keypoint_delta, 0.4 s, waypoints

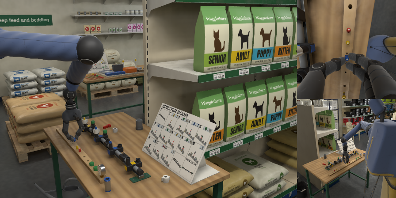R -448 656 1490, 0 100 0, -84 0 -54, 2, tips 0 -14 176, 15 14 178, -15 8 177. Base. Camera 1584, 0 28 96, 100 1 0

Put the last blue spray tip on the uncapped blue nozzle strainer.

R517436494497499496504499501t500502500i500497499m500500500 B500500500
